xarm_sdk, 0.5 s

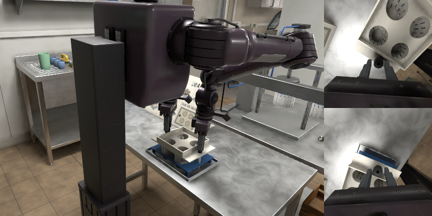R 288 -74 980, 0 0 -100, -86 -51 0, 35. L 287 128 980, 0 0 -100, -86 -51 0, 35. Base. Camera -412 -619 1501, 61 69 -39, 76 -65 4
right.set_servo_cartesian([287.8, -73.6, 980.1, -179.9, 0.3, -59.5])
right.set_gripper_position(269)
left.set_servo_cartesian([286.6, 127.6, 979.7, 180.0, 0.2, -59.6])
left.set_gripper_position(273)
base.move(0.0, 0.0, 0.0)

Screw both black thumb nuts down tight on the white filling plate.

right.set_servo_cartesian([287.7, -73.2, 979.9, -179.8, 0.0, 3.4])
left.set_servo_cartesian([285.9, 128.3, 979.9, 179.9, 0.1, 3.6])
base.move(-0.1, -0.1, 0.0)
